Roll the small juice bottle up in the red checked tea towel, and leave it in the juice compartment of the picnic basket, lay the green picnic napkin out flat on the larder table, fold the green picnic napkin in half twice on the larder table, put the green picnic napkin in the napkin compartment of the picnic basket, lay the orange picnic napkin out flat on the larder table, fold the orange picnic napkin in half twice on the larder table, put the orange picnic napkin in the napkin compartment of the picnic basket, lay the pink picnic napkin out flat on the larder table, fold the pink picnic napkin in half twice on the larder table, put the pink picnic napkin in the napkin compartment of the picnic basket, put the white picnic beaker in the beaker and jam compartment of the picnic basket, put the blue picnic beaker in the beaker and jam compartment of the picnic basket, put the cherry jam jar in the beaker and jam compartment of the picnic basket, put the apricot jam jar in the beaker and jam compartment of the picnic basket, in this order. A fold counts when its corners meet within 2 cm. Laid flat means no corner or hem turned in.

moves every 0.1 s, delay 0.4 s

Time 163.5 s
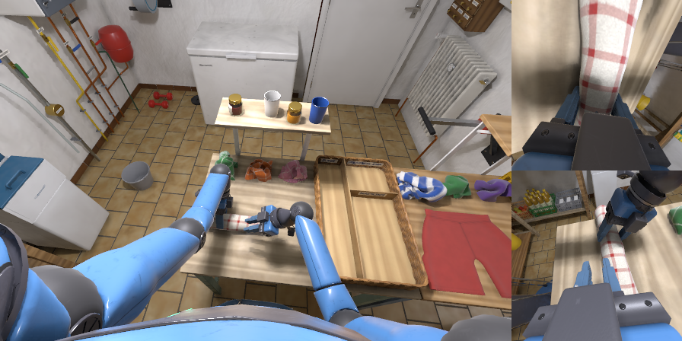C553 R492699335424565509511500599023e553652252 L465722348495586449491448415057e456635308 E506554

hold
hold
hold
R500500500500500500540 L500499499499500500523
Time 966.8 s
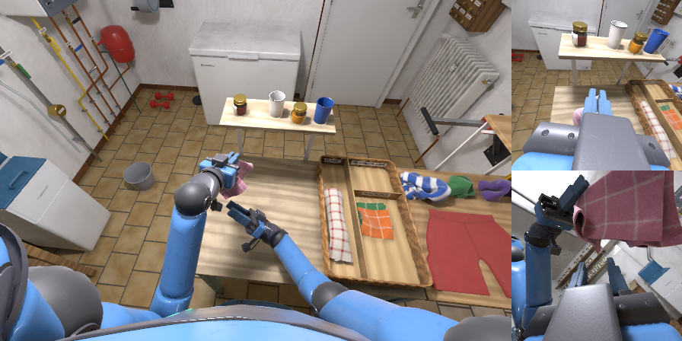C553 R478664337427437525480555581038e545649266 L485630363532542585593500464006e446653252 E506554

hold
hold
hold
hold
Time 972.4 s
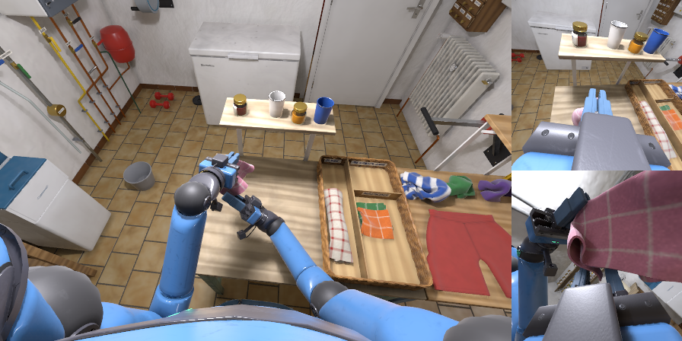C553 R475653345427437525480555581030e544649267 L485630363532542585593500464006e446653252 E506554

R500499500500500500496
hold
R500500500500500500496
hold
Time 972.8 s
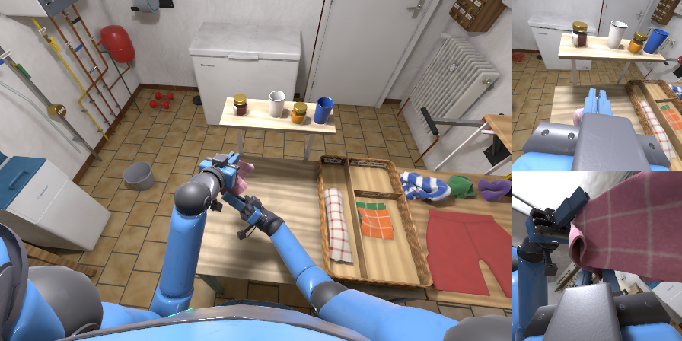C553 R475653345427437525480555581022e544649267 L485630363532542585593500464006e446653252 E506554

R500500500500500500496
hold
R500500500500500500497
hold
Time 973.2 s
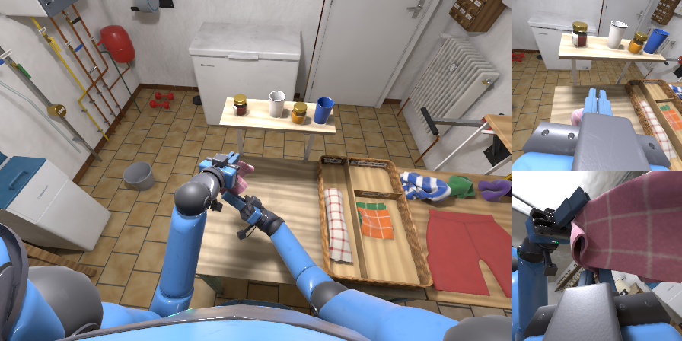C553 R475653345427437525480555581014e544649267 L485630363532542585593500464006e446653252 E506554

R500499499500500500497
hold
R500500500
hold
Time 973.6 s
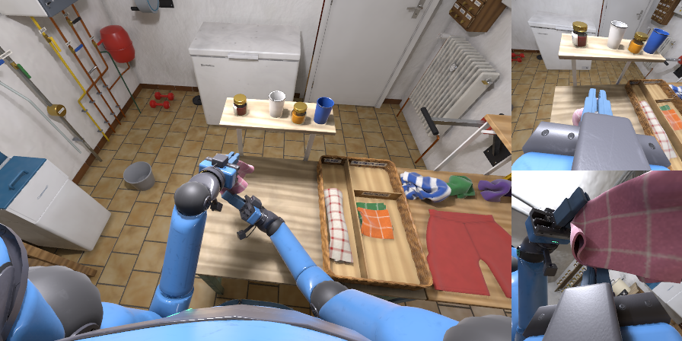C553 R475653345427437525480555581006e544649267 L485630363532542585593500464006e446653252 E506554

hold
hold
hold
hold
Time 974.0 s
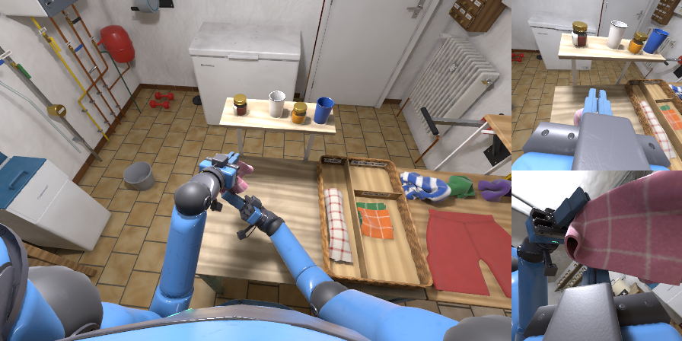C553 R475653345427437525480555581006e544649267 L485630363532542585593500464006e446653252 E506554

hold
hold
hold
hold
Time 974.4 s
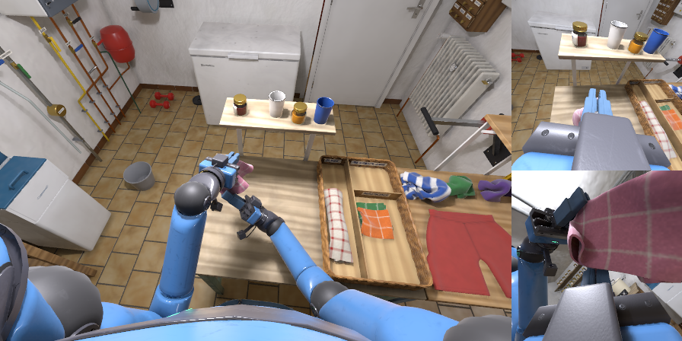C553 R475653345427437525480555581006e544649267 L485630363532542585593500464006e446653252 E506554

hold
hold
hold
hold
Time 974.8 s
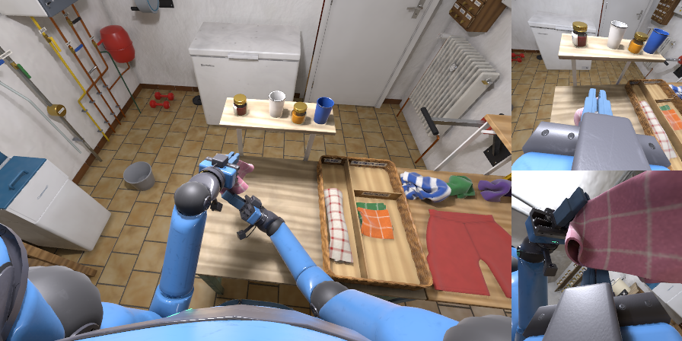C553 R475653345427437525480555581006e544649267 L485630363533542585593500464006e446653252 E506554

hold
hold
hold
hold
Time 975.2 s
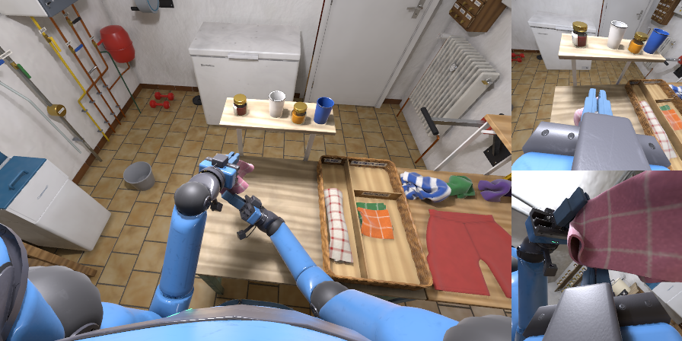C553 R475653345427437525481555581006e544649267 L485630363532542585593500464006e446653252 E506554

hold
hold
hold
hold
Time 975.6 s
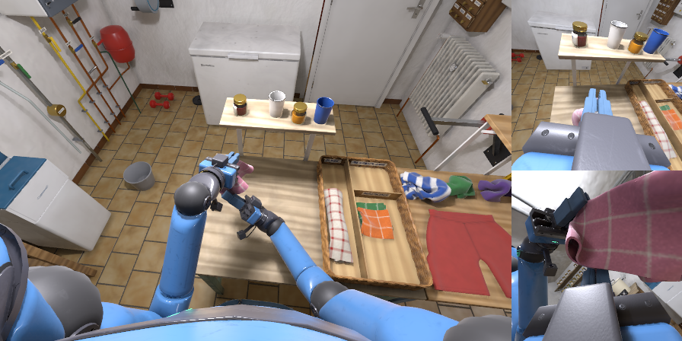C553 R475653345427437525480555581006e544649267 L485630363533542585593500464006e446653252 E506554

hold
hold
hold
hold
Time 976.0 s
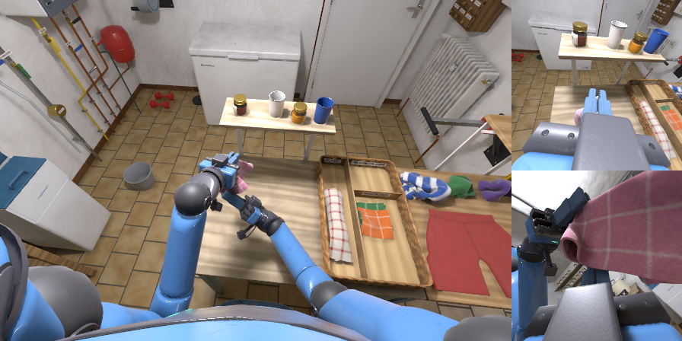C553 R475653345427437525480555581006e544649267 L485630363532542585593500464006e446653252 E506554

hold
hold
hold
hold
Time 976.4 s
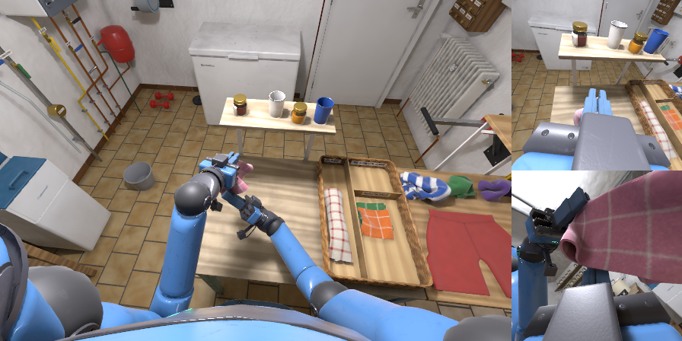C553 R475653345427437525480555581006e544649267 L485630363532542585593500464006e446653252 E506554

hold
hold
hold
hold
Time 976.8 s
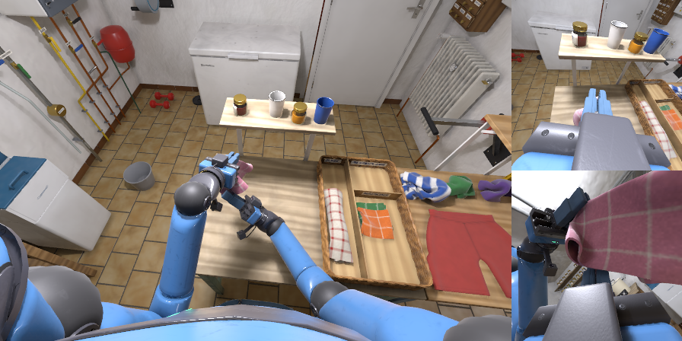C553 R475653345427437525480555581006e544649267 L485630363532542585593500464006e446653252 E506554

hold
hold
hold
hold
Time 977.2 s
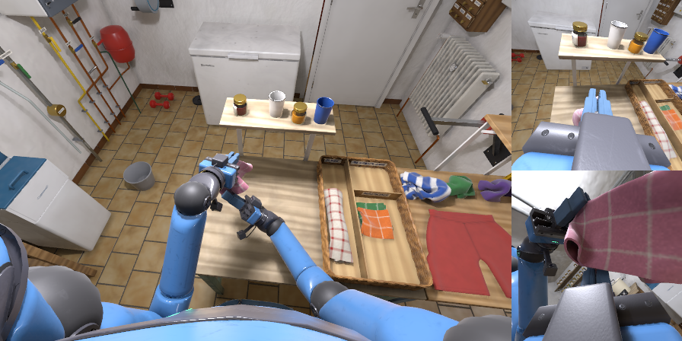C553 R475653345427437525480555581006e544649267 L485630363532542585593500464006e446653252 E506554

hold
hold
hold
hold
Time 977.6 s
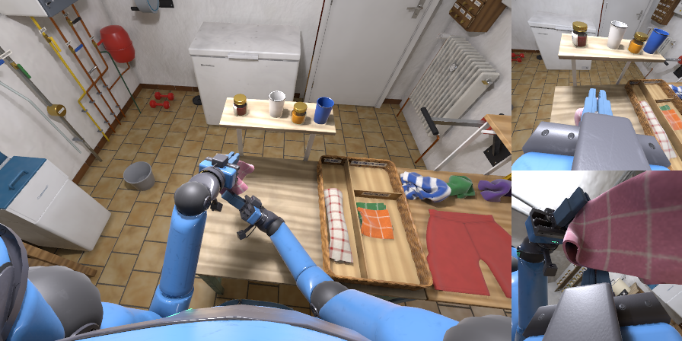C553 R475653345427437525480555581006e544649267 L485630363533542585593500464006e446653252 E506554

hold
hold
hold
hold
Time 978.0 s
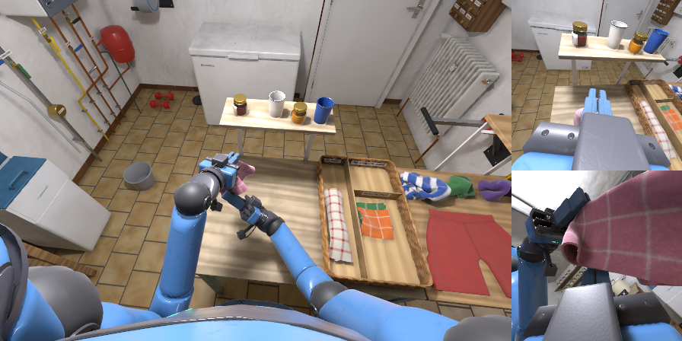C553 R475653345427437525480555581006e544649267 L485630363532542585593500464006e446653252 E506554

hold
hold
hold
hold
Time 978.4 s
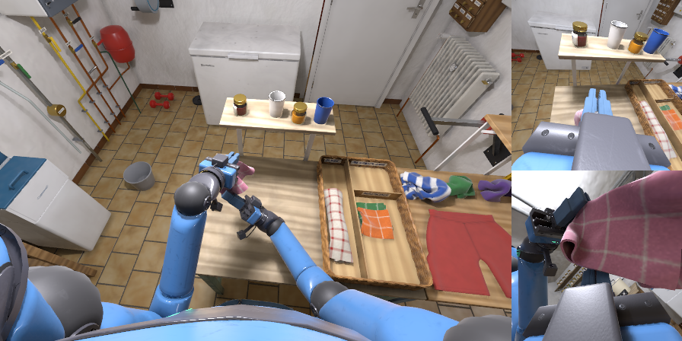C553 R475653345427437525480555581006e544649267 L485630363533542585593500464006e446653252 E506554

hold
hold
hold
hold
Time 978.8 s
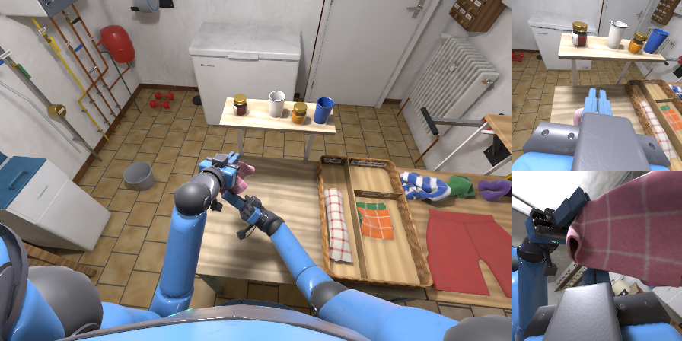C553 R475653345427437525480555581006e544649267 L485630363532542585593500464006e446653252 E506554

hold
hold
hold
hold
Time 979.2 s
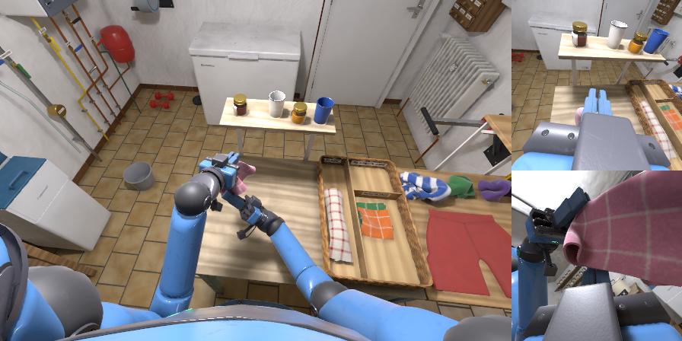C553 R475653345427437525480555581006e544649267 L485630363533542585593500464006e446653252 E506554

hold
hold
hold
hold
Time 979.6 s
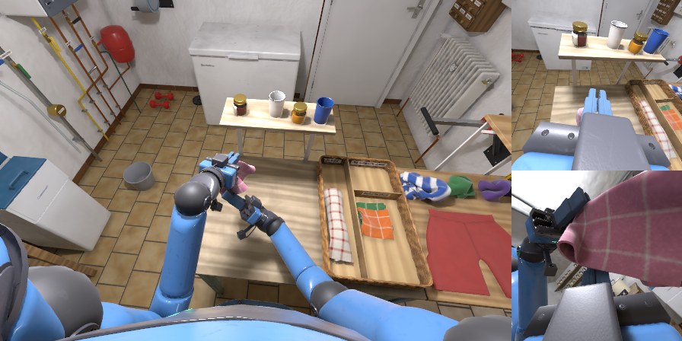C553 R475653345427437525480555581006e544649267 L485630363533542585593500464006e446653252 E506554

hold
hold
hold
hold
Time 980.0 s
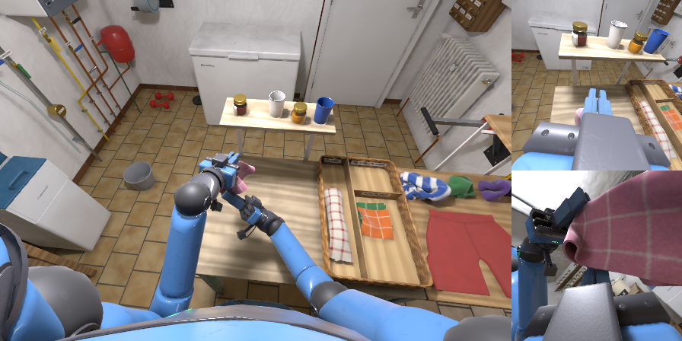C553 R475653345427437525480555581006e544649267 L485630363532542585593500464006e446653252 E506554

hold
hold
hold
hold
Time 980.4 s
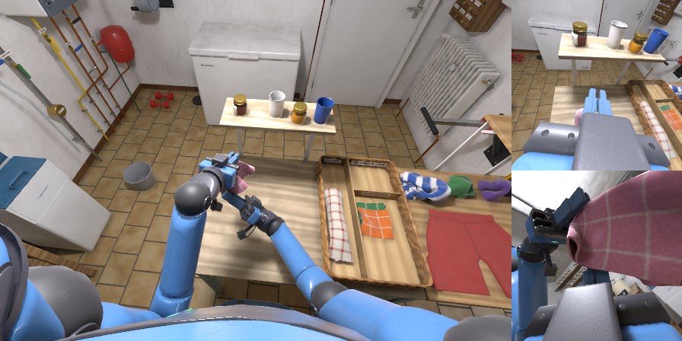C553 R475653345427437525480555581006e544649267 L485630363533542585593500464006e446653252 E506554

hold
hold
hold
hold
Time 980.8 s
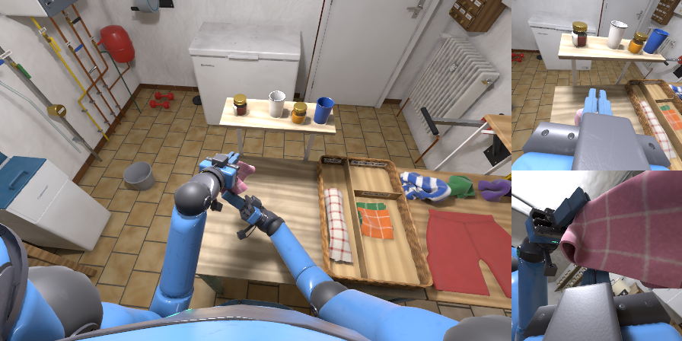C553 R475653345427437525480555581006e544649267 L485630363533542585593500464006e446653252 E506554

hold
hold
hold
hold
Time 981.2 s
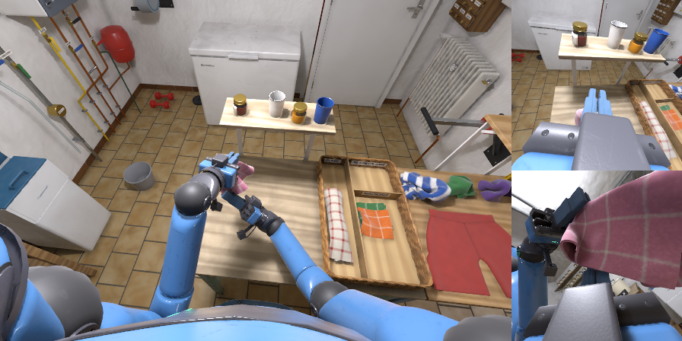C553 R475653345427437525480555581006e544649267 L485630363532542585593500464006e446653252 E506554

hold
hold
hold
hold
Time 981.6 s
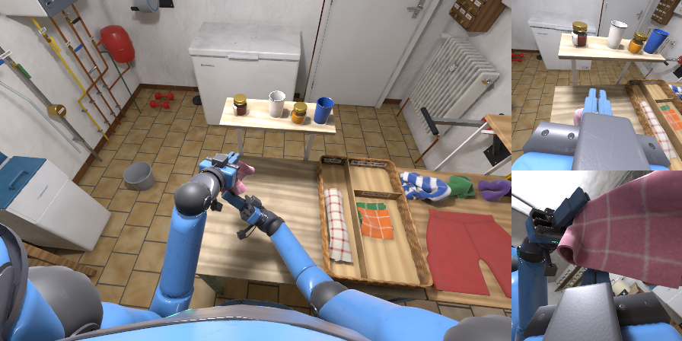C553 R475653345427437525480555581006e544649267 L485630363533542585593500464006e446653252 E506554

hold
hold
hold
hold
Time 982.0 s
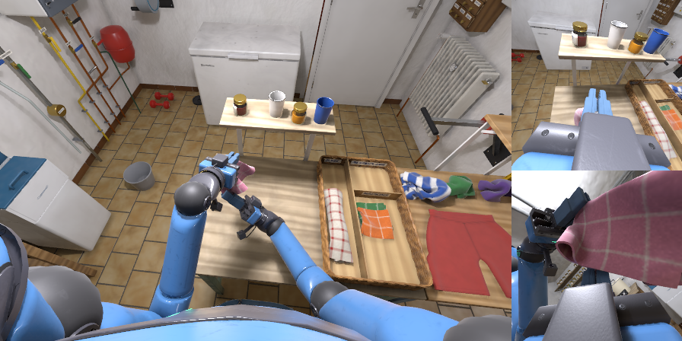C553 R475653345427437525480555581006e544649267 L485630363532542585593500464006e446653252 E506554

hold
hold
hold
hold
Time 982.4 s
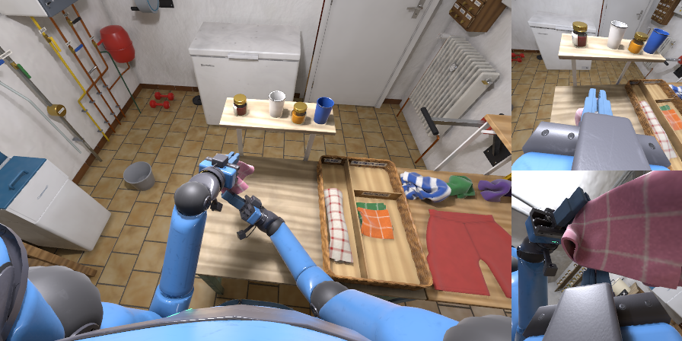C553 R475653345427437525480555581006e544649267 L485630363532542585593500464006e446653252 E506554

hold
hold
hold
hold
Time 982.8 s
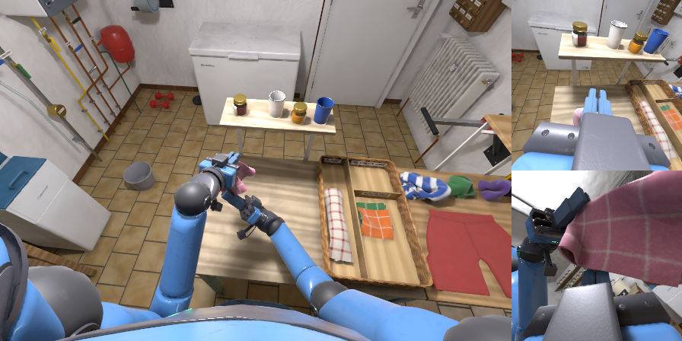C553 R475653345427437525480555581006e544649267 L485630363533542585593500464006e446653252 E506554

hold
hold
hold
hold
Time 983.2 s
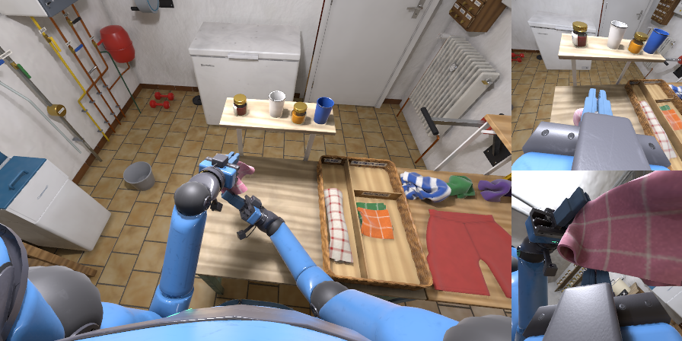C553 R475653345427437525480555581006e544649267 L485630363532542585593500464006e446653252 E506554

hold
hold
hold
hold
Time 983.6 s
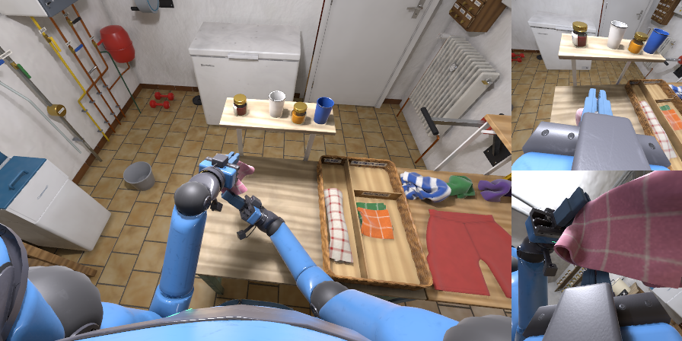C553 R475653345427437525480555581006e544649267 L485630363532542585593500464006e446653252 E506554

hold
hold
hold
hold
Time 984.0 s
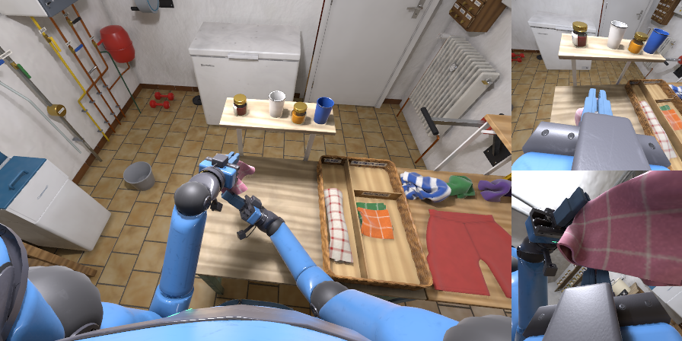C553 R475653345427437525480555581006e544649267 L485630363532542585593500464006e446653252 E506554

hold
hold
hold
hold
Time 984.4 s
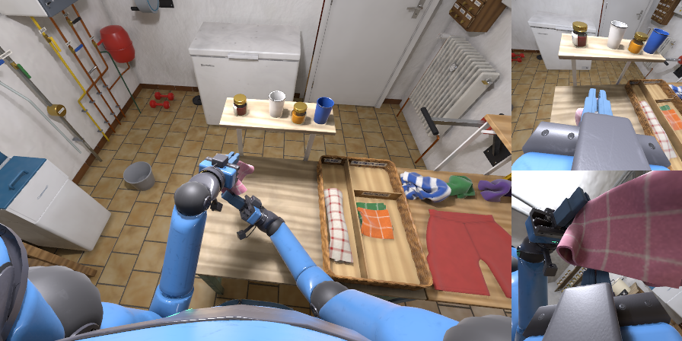C553 R475653345427437525480555581006e544649267 L485630363532542585593500464006e446653252 E506554

hold
hold
hold
hold
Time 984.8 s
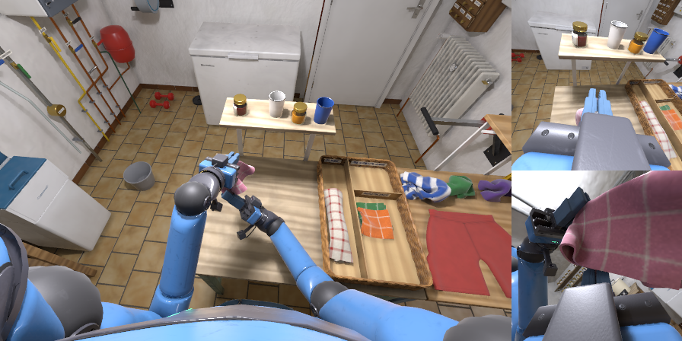C553 R475653345427437525480555581006e544649267 L485630363533542585593500464006e446653252 E506554

hold
hold
hold
hold
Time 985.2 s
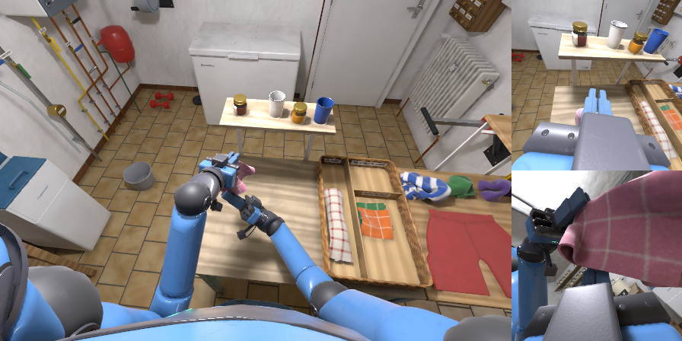C553 R475653345427437525480555581006e544649267 L485630363532542585593500464006e446653252 E506554

hold
hold
hold
hold
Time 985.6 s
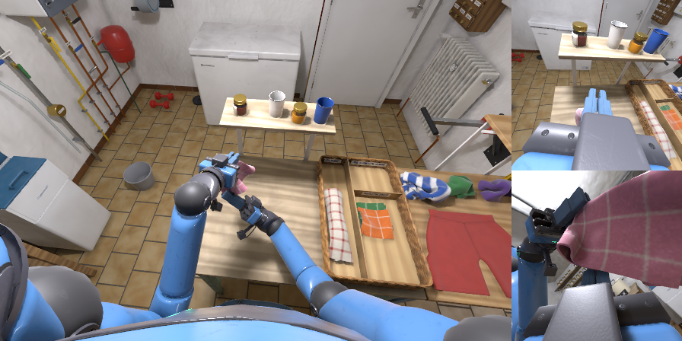C553 R475653345427437525480555581006e544649267 L485630363533542585593500464006e446653252 E506554

hold
hold
hold
hold
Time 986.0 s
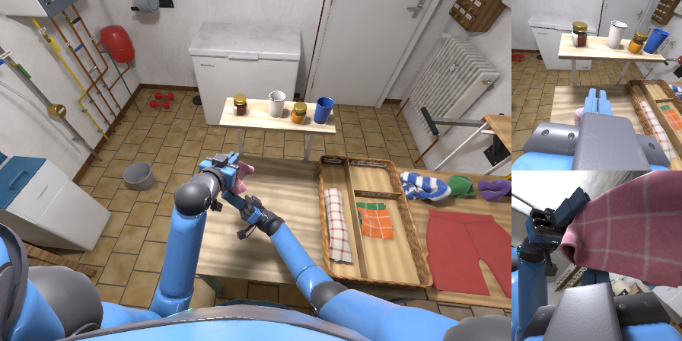C553 R475653345427437525480555581006e544649267 L485630363532542585593500464006e446653252 E506554

hold
hold
hold
hold
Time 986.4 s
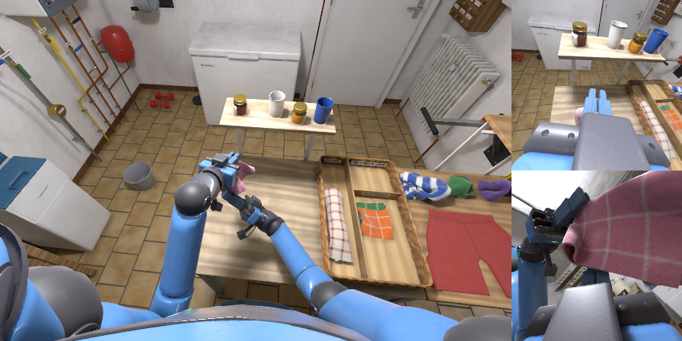C553 R475653345427437525480555581006e544649267 L485630363533542585593500464006e446653252 E506554

hold
hold
hold
hold
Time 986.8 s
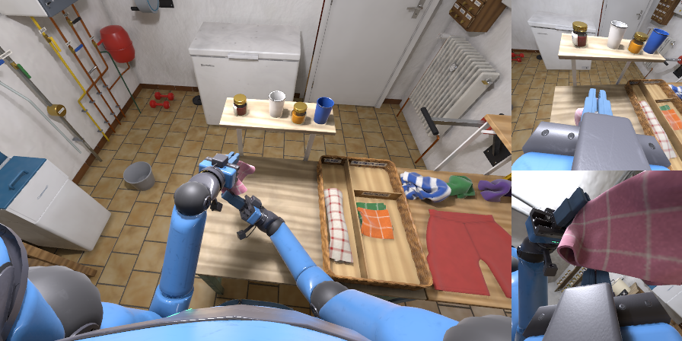C553 R475653345427437525480555581006e544649267 L485630363533542585593500464006e446653252 E506554

hold
hold
hold
hold
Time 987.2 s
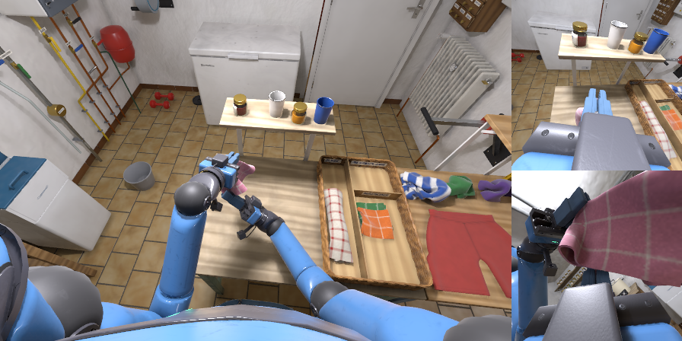C553 R475653345427437525480555581006e544649267 L485630363532542585593500464006e446653252 E506554

hold
hold
hold
hold
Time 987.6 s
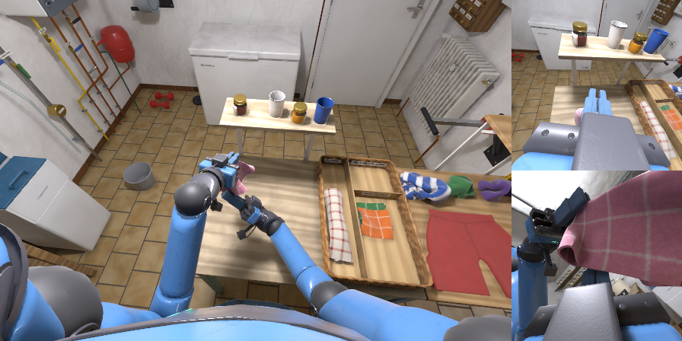C553 R475653345427437525480555581006e544649267 L485630363533542585593500464006e446653252 E506554

hold
hold
hold
hold
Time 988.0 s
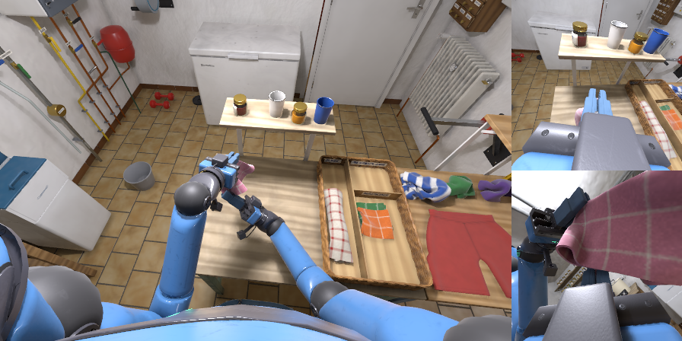C553 R475653345427437525480555581006e544649267 L485630363533542585593500464006e446653252 E506554

hold
hold
hold
hold
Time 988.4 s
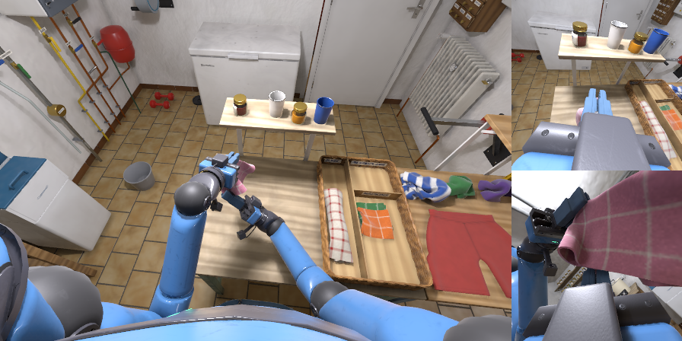C553 R475653345427437525480555581006e544649267 L485630363533542585593500464006e446653252 E506554

hold
hold
hold
hold
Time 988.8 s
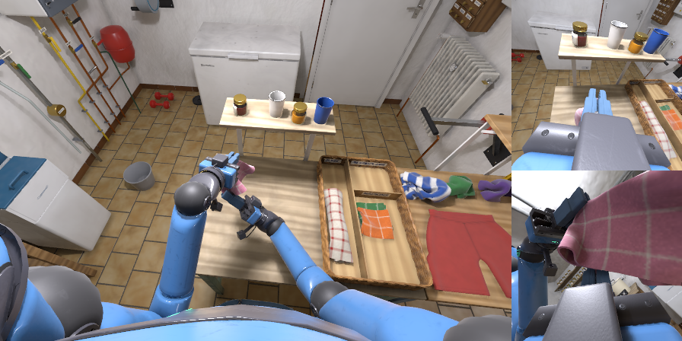C553 R475653345427437525480555581006e544649267 L485630363532542585593500464006e446653252 E506554

hold
hold
hold
hold
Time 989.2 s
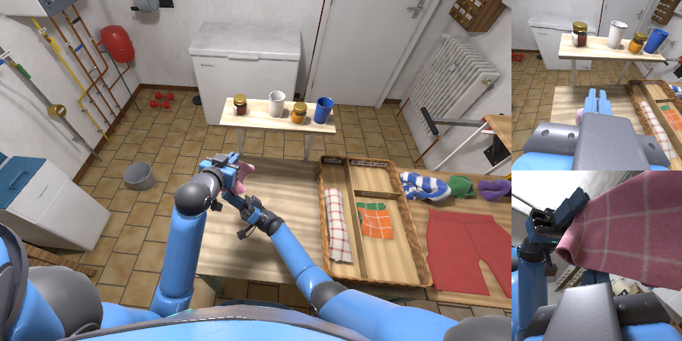C553 R475653345427437525480555581006e544649267 L485630363532542585593500464006e446653252 E506554

hold
hold
hold
hold
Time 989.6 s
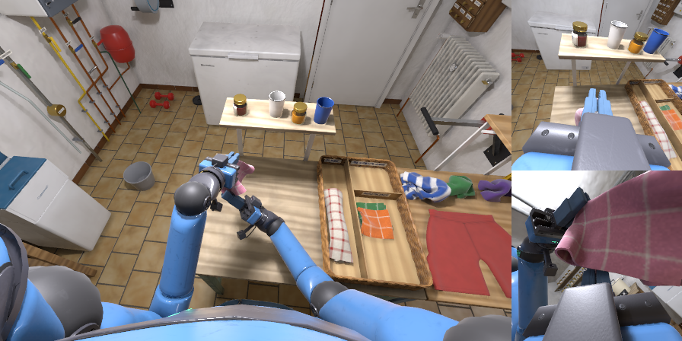C553 R475653345427437525480555581006e544649267 L485630363533542585593500464006e446653252 E506554

hold
hold
hold
hold
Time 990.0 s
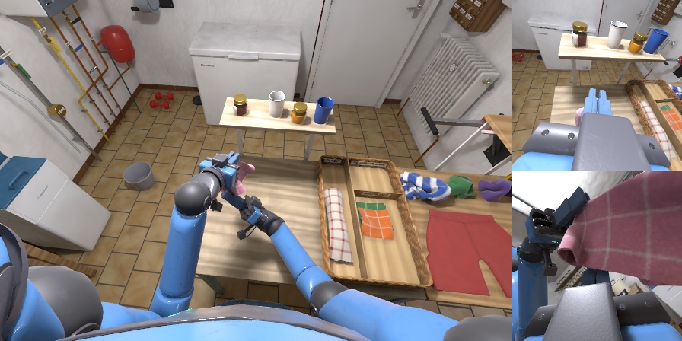C553 R475653345427437525480555581006e544649267 L485630363533542585593500464006e446653252 E506554

hold
hold
hold
hold
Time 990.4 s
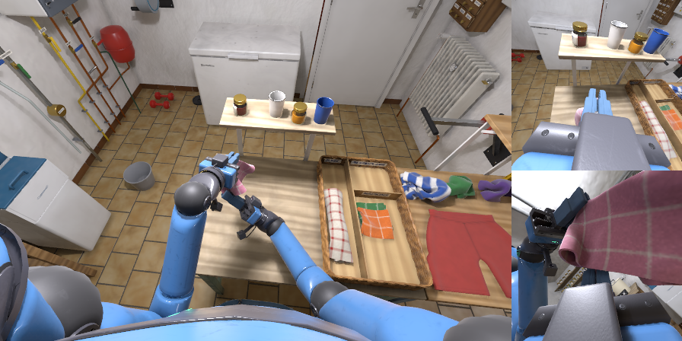C553 R475653345427437525480555581006e544649267 L485630363533542585593500464006e446653252 E506554

hold
hold
hold
hold
